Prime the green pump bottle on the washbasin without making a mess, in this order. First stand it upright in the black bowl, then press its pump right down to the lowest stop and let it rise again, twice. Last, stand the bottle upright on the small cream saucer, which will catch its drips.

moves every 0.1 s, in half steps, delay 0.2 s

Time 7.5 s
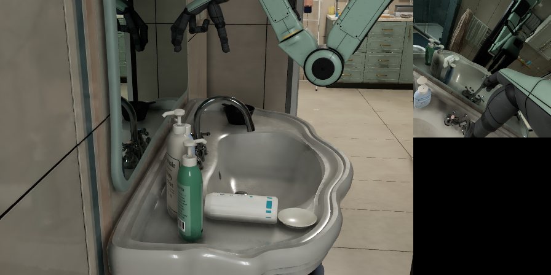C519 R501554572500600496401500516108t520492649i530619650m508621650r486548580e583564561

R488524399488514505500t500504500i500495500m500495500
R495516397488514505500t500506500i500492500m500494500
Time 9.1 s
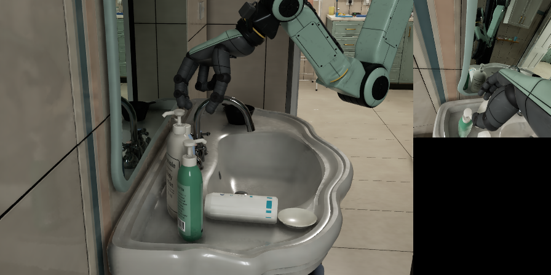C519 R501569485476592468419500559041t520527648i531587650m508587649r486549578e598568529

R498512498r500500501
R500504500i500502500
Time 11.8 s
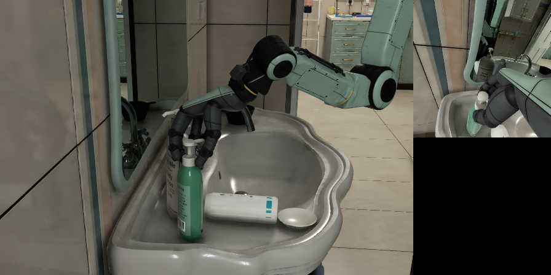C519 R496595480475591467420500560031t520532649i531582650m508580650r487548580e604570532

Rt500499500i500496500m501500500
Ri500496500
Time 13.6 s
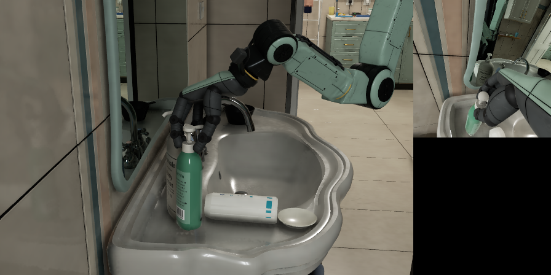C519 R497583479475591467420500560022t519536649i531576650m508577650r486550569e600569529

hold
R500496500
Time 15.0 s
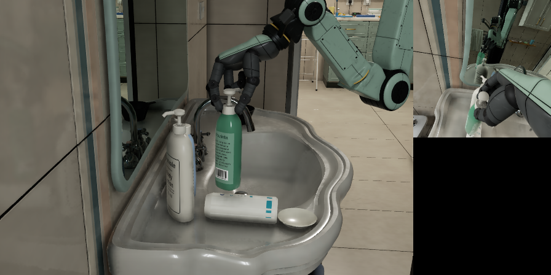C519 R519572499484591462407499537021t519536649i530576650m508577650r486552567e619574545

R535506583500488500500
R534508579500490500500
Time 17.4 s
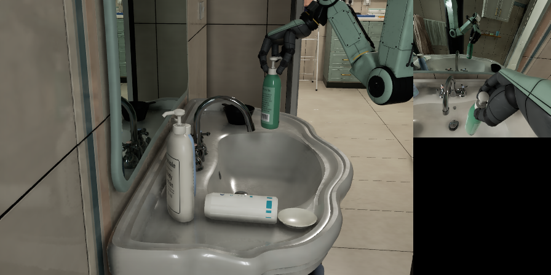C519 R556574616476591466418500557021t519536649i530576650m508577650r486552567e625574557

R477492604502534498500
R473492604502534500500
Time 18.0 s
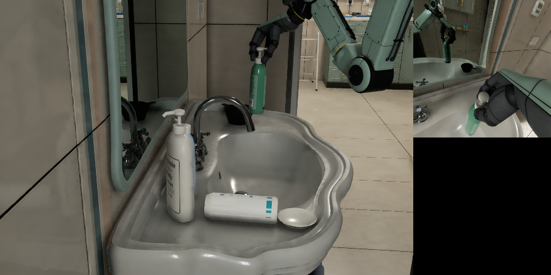C519 R549572651466591477445501583021t519536649i530576650m508577650r486552567e617571576

R466490594502538500500t503514497
R467494586504536500500
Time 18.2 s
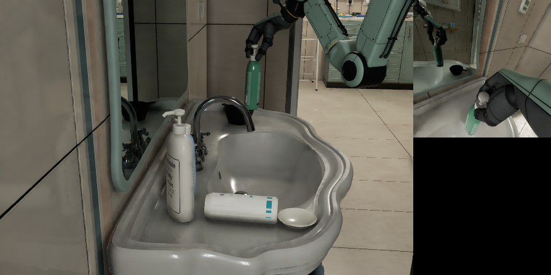C519 R545572665463591482459501591021t519536649i530576650m508577650r486552567e612567585

R469498578504532498500
R475506560502524498500
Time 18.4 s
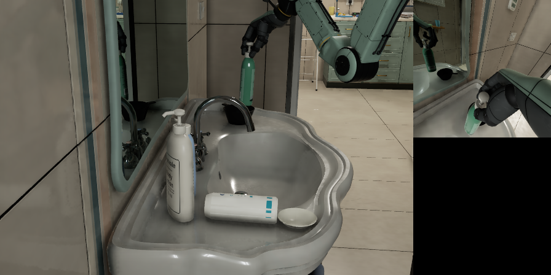C519 R541571675461591487472501596021t519536649i530576650m508576650r486552567e608565590

R483514535502512500500
R491518515
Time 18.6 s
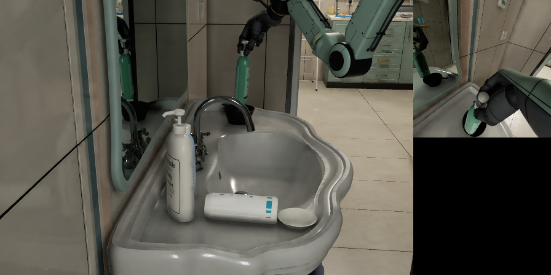C519 R539571682461591491480501598021t520536649i530576650m508576650r486552567e607563592

R496510506
R496502502
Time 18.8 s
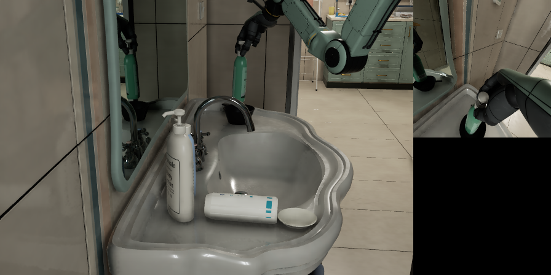C519 R537574687460591493485501599021t520536649i530576650m508576650r486552567e605562593

hold
Rt501514496i499492497
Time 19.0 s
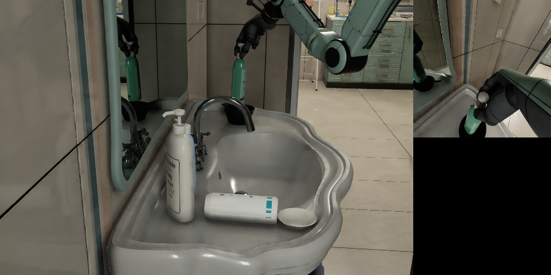C519 R537575687460591493485501599021t520536649i530576650m508576650r486552567e605562593

hold
hold
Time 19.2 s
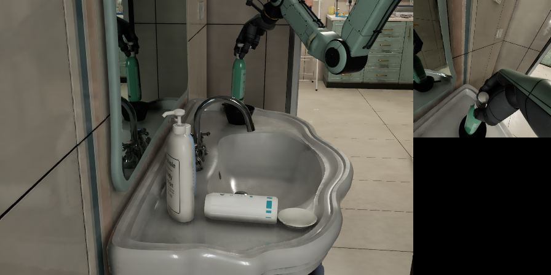C519 R537575687460592494485500599021t520536649i530576650m508576650r486552567e605562593

R502518500
R502542500502500498500
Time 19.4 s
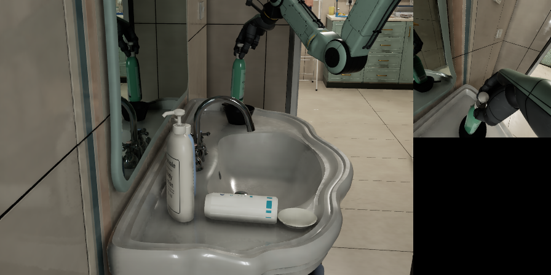C519 R537575687460592494485500599021t520535649i530576649m508576649r486552567e605562593

R502556502502500496500
R500556504
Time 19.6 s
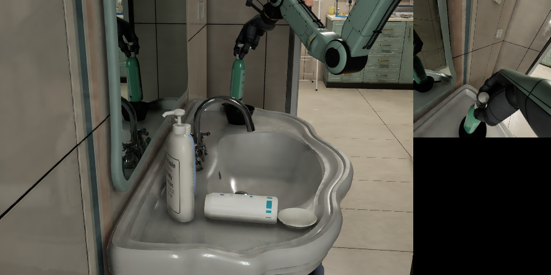C519 R537578688460592494485500599021t519535649i530576649m508576649r486552567e606563592

R502550502500500498500
R502542500
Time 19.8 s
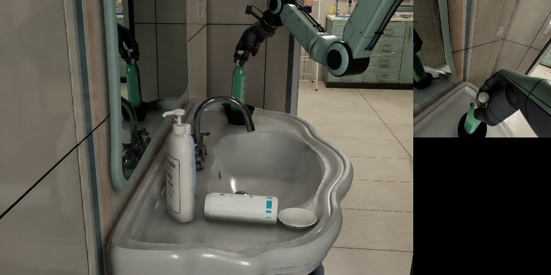C519 R537585688462592494485500599021t519535649i530576649m508576649r486552567e606564590

R502526500
R500518498t501511497i499495499m500494498
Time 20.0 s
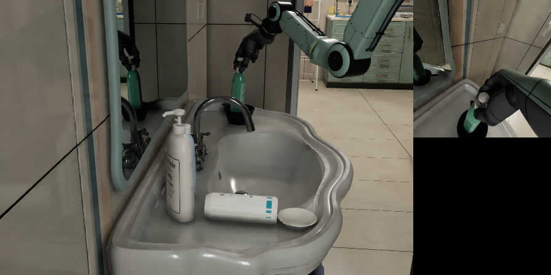C519 R537591688463593494485500599021t519535649i530576649m508576649r486552567e607564589

R500508498t500504499i500498499m500498499
Rt499500500i500501500m500501500
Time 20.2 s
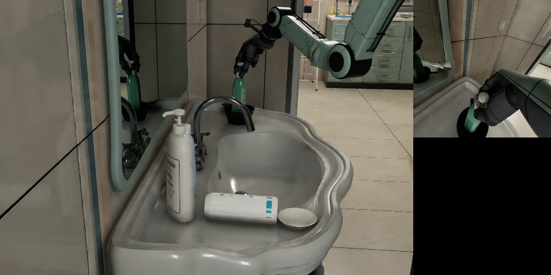C519 R537593688463593494485500599021t519535649i530576649m508576649r486552567e607564589

Rt500499500
Ri500501500m500501500
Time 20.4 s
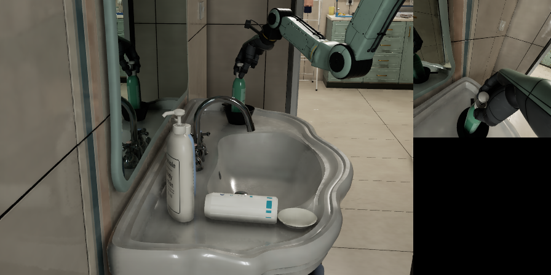C519 R537593688462592495485500599022t520535649i531576649m508576649r486552567e607564589

Rt500499500i500501500m500501500
Rt500497500i500503500m500503500
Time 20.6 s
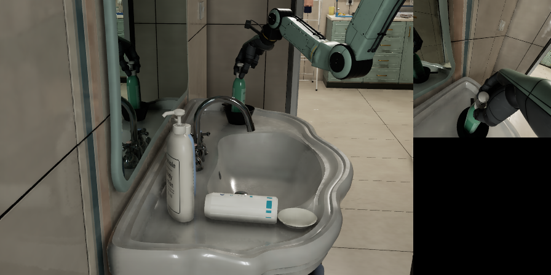C519 R537594688462592495485500599025t520533649i531577649m508577649r486552567e607565589

Rt500493499i500507500m500507500r500498504
Rt500491499i500510500m500510500r500498506
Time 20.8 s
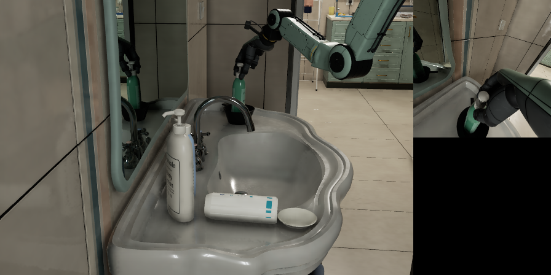C519 R537594688462593494485500599026t520533649i531578649m508578649r486552567e607565589

Rt500493500r500499506
Rr500499507
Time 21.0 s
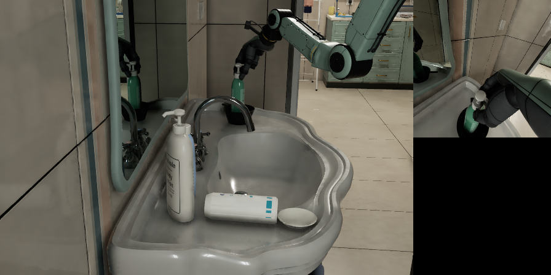C519 R537594688462593495485500599032t520530649i531581649m508581649r486552568e607565589

Rr500499506
Rr500498505
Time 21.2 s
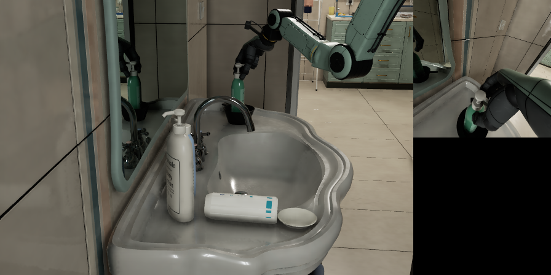C519 R537594688462593494485500599045t520524649i531588650m508588649r486550573e607565589

hold
hold
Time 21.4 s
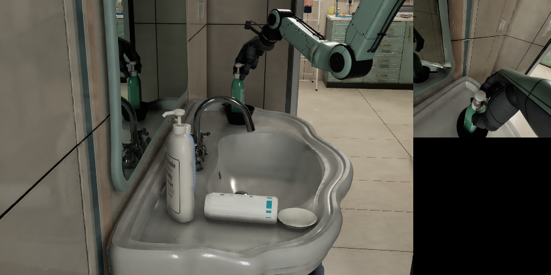C519 R537594688463593494485500599046t520523649i531589650m508588649r487549578e607565589

R500478500
R500456500
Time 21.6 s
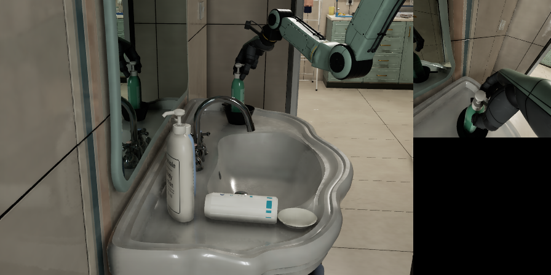C519 R537594688462593494485500599046t520523649i531589650m508588649r487548579e607565589

R500442500
R500438502
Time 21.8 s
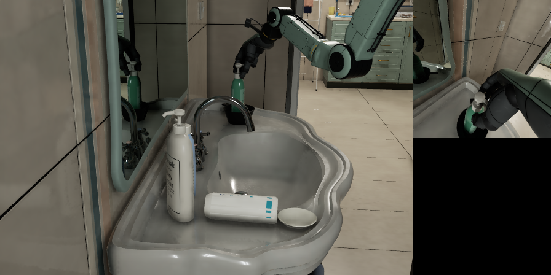C519 R537591688462593495485500599046t520523649i531589650m508588649r487548579e607564589

R497444508
R495454516
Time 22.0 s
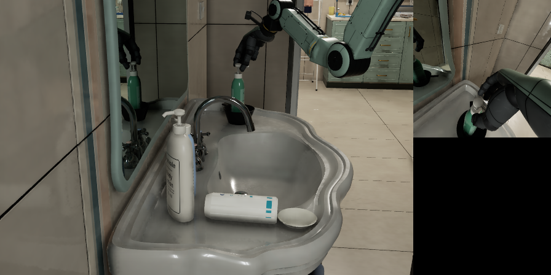C519 R537584688462592495485499599046t520523649i531589650m508588649r487548579e606564590

R490474527
R487492535
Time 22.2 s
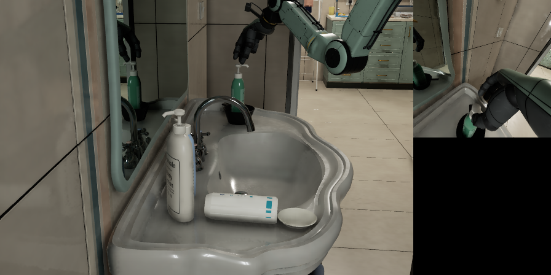C519 R537577690462593495485500599046t520523649i531589650m508588649r487548579e604561594

R490510527
R493522515
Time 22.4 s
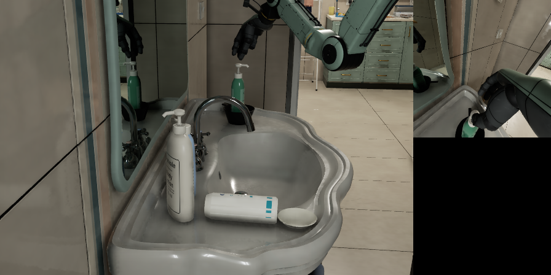C519 R535576694463593494485500599046t520523649i531589650m508588649r487548579e603559598

R498526504
R500524500
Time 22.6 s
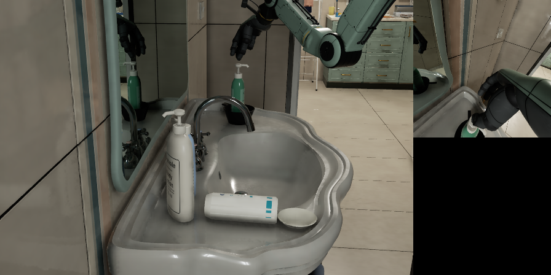C519 R534578695463593494485500599046t520523649i531589650m508588649r487548579e602558599

R500524498
R500530498
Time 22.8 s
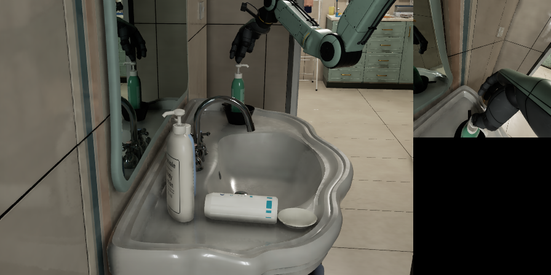C519 R534581696462592494485500599046t520523649i531589650m508588649r487548579e602559598

R498532500
R498532500t498500500
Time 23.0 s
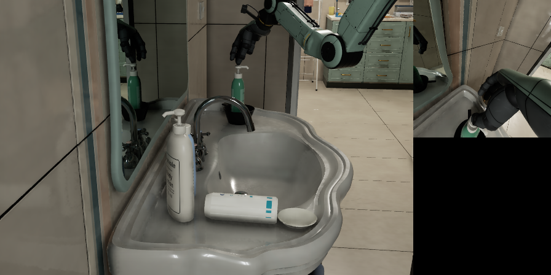C519 R534583696462592494485500599046t521523649i531589650m508588649r487548579e603559598

R498526498
Rt495500500
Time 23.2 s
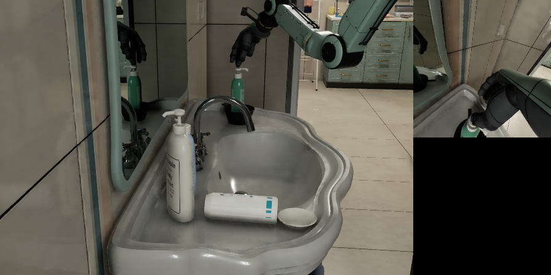C519 R534584696462592494485500599046t522523649i531589650m508588649r487548579e603559598

Rt494500500
hold
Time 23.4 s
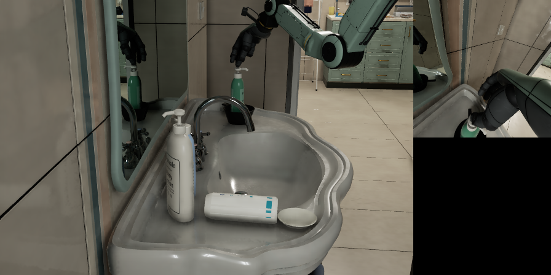C519 R535584696462592494485500599046t523524649i531589650m508588649r487548579e603559598

R498522498t493500500
R498508498t493500500
